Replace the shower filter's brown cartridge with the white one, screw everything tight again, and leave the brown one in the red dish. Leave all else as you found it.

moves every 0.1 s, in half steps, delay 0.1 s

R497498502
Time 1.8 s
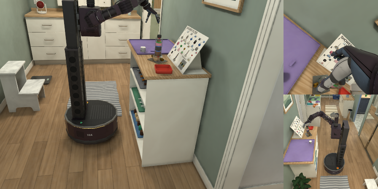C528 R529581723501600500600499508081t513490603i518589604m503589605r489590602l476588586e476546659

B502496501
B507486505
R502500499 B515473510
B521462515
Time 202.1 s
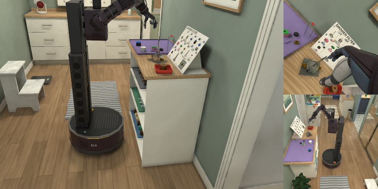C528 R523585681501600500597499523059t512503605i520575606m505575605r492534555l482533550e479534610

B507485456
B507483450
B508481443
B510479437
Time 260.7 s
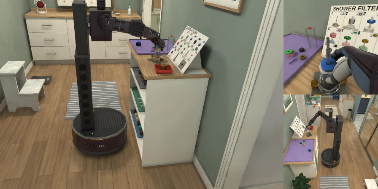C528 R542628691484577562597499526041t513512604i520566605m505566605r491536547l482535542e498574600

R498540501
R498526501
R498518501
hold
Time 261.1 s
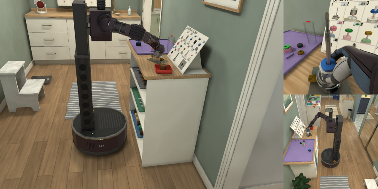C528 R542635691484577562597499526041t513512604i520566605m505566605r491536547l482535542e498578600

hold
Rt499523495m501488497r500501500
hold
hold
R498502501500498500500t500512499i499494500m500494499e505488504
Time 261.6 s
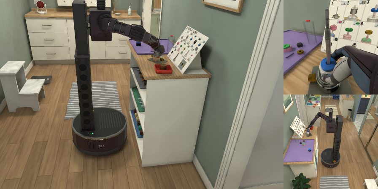C528 R542635691484577562597499525041t513512604i520566605m505566605r491536547l482535542e498578600

R499502503500496500500t501500500i499500500m499500500r500499500e506488506
Rt500498500i500502500m499502500
R499498503t500496500i500504500m499504500
R498488501t499490500i500510500m500510500r500500501l500500501
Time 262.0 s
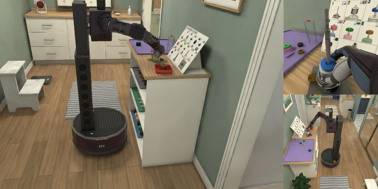C528 R542635691483577562596499527045t514510605i520568605m505568605r491535547l482535542e499577601

R498472501t499488500i500511500m500511500r500499505l500498504
R497440502t499492500i500507500m501507500r500499504l500499503
R497410502t500497500l501498505
R496386500r500498503l500500503
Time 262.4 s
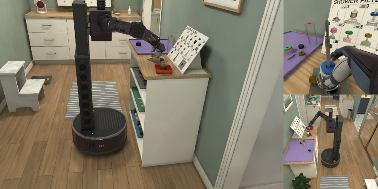C528 R542627691483577562596499527066t513500605i520578605m505578605r491534551l481534546e498570600

R497376499t500501500e478438489
R497382502r500499503l500500501e479450491
R494396510r500501503l501499502e486456499
R486430536500498500500
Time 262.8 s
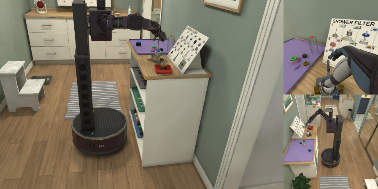C528 R542601691484577562596499527065t513500605i520578605m505578605r492533554l482533549e494558598

R475464567500496500500t500499500i500501500m500501500r500501501
R467498596500494500500
R462520613501490502500
R459534619504486503500e564506586
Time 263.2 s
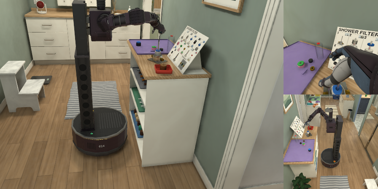C528 R537598705482577561595499530067t513500605i520579605m505579605r492534555l482533550e502554609

R458538617504484503500t500499500i500501500m500501500
R457540616504482503500
R457544616504482503500i500501500m500501500
R458546617504482503500e544542604
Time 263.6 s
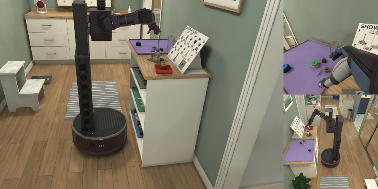C528 R529605728473575560591500541068t513499605i520580605m505580605r492534555l482533550e514559628

R457548620503480501500i500501500m500501500e536546610
R455550621503480501500e527546613
R453554620504480503500t500499500e517550617
R457552616504482503500e506548613
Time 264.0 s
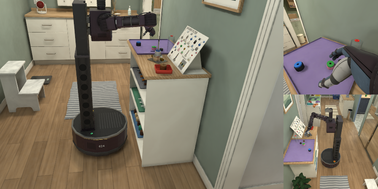C528 R520615752463574557585501553069t513499605i520580605m506580605r492534555l482533550e519568651

R460552612505482502500e497544609
R461552611504484500500
R460554612503484501500
R460556612502488499500e467562610
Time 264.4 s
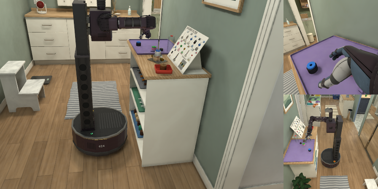C528 R511626775455572553577501563070t512498605i520581605m506580605r492534555l482533550e517575674

R462554608502492499500e458580601
R467546589e457580579
R475534562502498499500e464558554
R488520532e479534528
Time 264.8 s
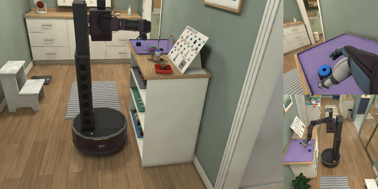C528 R503635795452571551573501568070t513498605i520581605m506581605r492534555l482533550e509588691

R497506511e491514509
Re498506501
hold
hold
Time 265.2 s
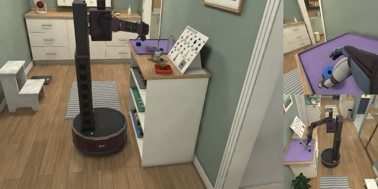C528 R502637797452571551573501568070t513498605i520581605m506581605r492534555l482533550e508590692

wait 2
R499500498
hold
R499500498
hold
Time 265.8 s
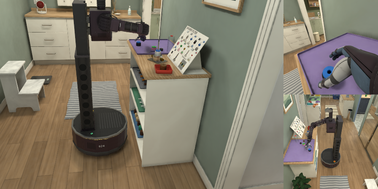C528 R503637797452571551573500568070t513498605i520581605m506581605r492534555l482533550e508590692

hold
R499518498e496520497
R498534497t500504500i500496500m500495500e493540495
R497540495e490550490
R498534497t500504500i500496500e488546495
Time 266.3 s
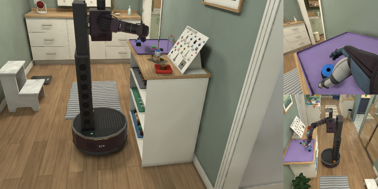C528 R502641796452571551573500568067t513499605i520579606m505578605r492534555l482533550e507596691

R499526498t500501500i500500499m500499500e489536497
R500518500t500507500i500497500m500496500l500500499e490526499
R498508501t500502500i500499500m500499500l501500500e493518499
Rt500506500i500496501m500496500r500500499l500500499e495512498
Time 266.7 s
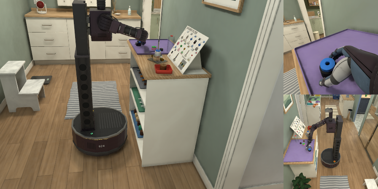C528 R503646796452571551573500568058t513504605i520576605m505574605r492534555l482533550e505602690

Rt500503500i500495500m500495500r500500501l500500501
Rt500510500i500488500m500488500
Rt500510500r500500501
Ri500495500m500498500
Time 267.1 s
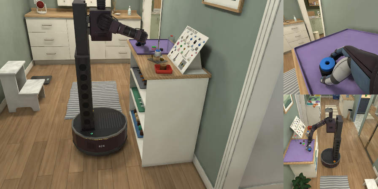C528 R503646796452571551573500568045t513510605i520568606m505567605r492534556l482533550e505603690

Rt500503499m500498499r500500499
Rt501512498i499495499m500494498r500500498l500500498
Rt501520496i499490498m499489497r500500497l501500498
Rt502522496i499489498m499488497
Rt501523495i499488498m500487497r500500498l501500498
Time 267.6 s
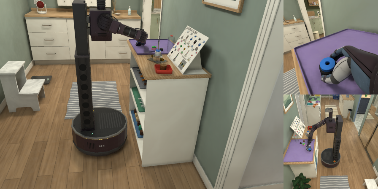C528 R502646796452571551573500568042t513512604i520565605m505566605r492534553l482533549e505603690

R500498500m500487497r500500498e497510499
R499486498r500500498l500500498e499512494
R502470492r500500498l500500498e507502487
R508452470500502500500
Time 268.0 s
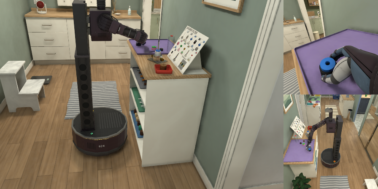C528 R503644796452571551574501568041t513512604i520565605m505566605r492533551l482533546e505604689

R519440444t502523495r500500498l500501498
R530432414500506500500
R535428395498510501500
R537428385498514501500r500501498l500501498e540468386
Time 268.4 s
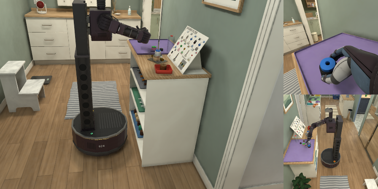C528 R509631781455571553577501564041t513512604i520565605m505566605r492533550l482534545e513600673

R535434386498518501500e530466389
R537436385499520498500e521464390
R540438386499520498500
R540442384497518499500r500501499
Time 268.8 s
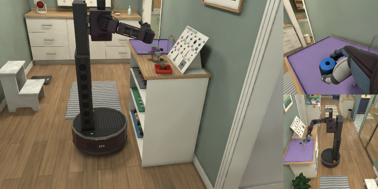C528 R517618758463572559585500553041t513512604i520565605m505566605r492534548l482535543e518594651

R538444380498520501500
R541444381498520501500e484456385
R544444382498520501500
R543444380497520499500
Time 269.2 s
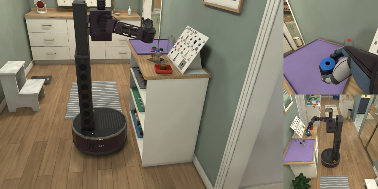C528 R527606730473572563592501539041t513512604i520565605m505566605r492535547l482535543e515586628

R542444378497520499500
R541446376497518499500
R540452375498516501500e437464400
R539462385498510501500e438470413
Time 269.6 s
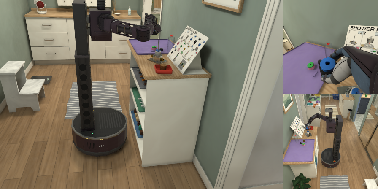C528 R535597709480573565596501529041t513512604i520565605m505566605r492535547l482535543e505579608

R538472396500508500500e440480430
R532488422
R523502451
R511508478
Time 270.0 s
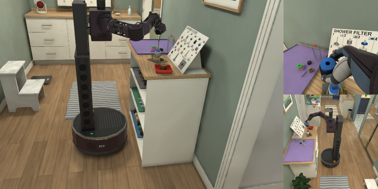C528 R542594692482573566597501525041t513512604i520565605m505566605r492535547l482535543e495577597

hold
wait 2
R498498501
R498500501
R500506504498500497500
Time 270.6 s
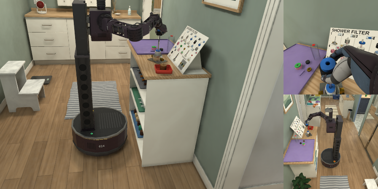C528 R542595690482573566597501525041t513512604i520565605m505566605r492535547l482535543e495577597

R499514507497500495500
R498522505
R497530504
R498534501
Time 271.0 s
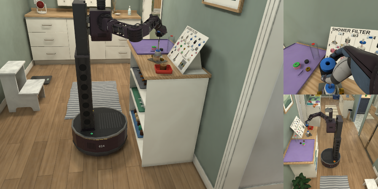C528 R543599691484574565597499525041t513512604i520565605m505566605r492535547l482535543e495578597

R498536501
R500544500
R501558502
R501574502
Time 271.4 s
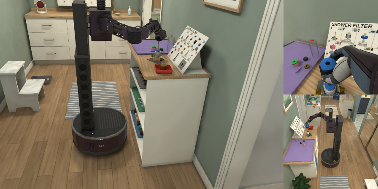C528 R543608691484574565597499525041t513512604i520565605m505565605r492535547l482535543e494582597

R498584501t500523495r499501500
R497572502
R497552502
R497532504
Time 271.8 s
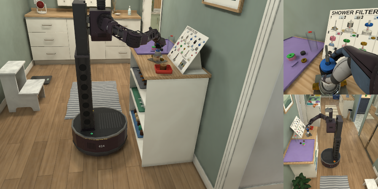C528 R543622691484574565597499525041t513512604i520565605m505566605r491536547l482535543e493588597

R499520503
R499510503
hold
hold
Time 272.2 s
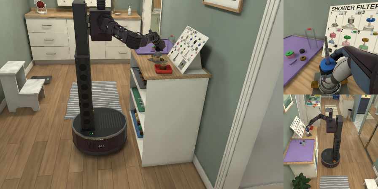C528 R543625691484574565597499525041t513512604i520565605m505566605r491536547l482535543e493589597

R498500501499498498500t500512499i499494500m500494499
R498500501499496498500t499500500i500499500m500499500
Rt500498500i500502500m500502500
R499498503t500496500i500504500m500504500
R499490503t500491500i500511500m500511500r500500501l500500501
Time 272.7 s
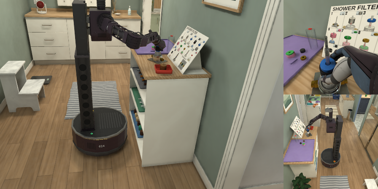C528 R543625691483575564596498527045t513509604i520567605m505567605r491536547l482535543e493589597

R499474503t500489500i500512500m500512500r500499504l501498502e504480500
R499444503t500492500i500508500m500508500r500499503l500499504e503472496
R499416503t500497500r500499505l500499503e503466496
R498394501r500500503e503458498
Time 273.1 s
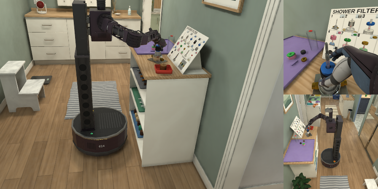C528 R543617691483575565596498527066t513499605i520578606m505578605r491535550l482533546e494584597

R499388503t500501500r500499505l501500504
R496410518498498501500r500499503
R494442542497498499500i500501500m500501500l501499502
R494486579491496496500l500500501
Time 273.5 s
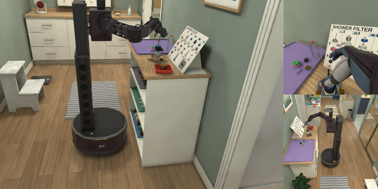C528 R543598693483575564596499527066t513500605i520578606m505578605r491534555l482533550e498578600

R493518610482492492500t500499500
R493542627473488488500
R493554627468486484500i500501500m500501500e571498623
R491562619465484483500t500499500e559492630
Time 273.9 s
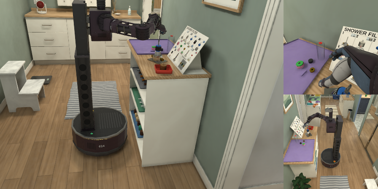C528 R542603714484584552594497534067t513499605i520579606m505579605r491534555l482533550e512578620

R488566614462484482500t500499500i500501500m500501500
R490568613462484482500i500501500m500501500
R492572617462484482500
R494574616464484481500
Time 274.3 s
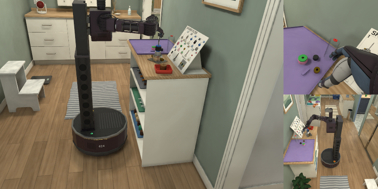C528 R541616736490596527589497545069t513498605i520580606m505580605r491534555l482533550e520578648

R492574612465486483500
R490574609471488484500e479514642
R489570603477490488500e467532633
R491558583486494492500e464544596
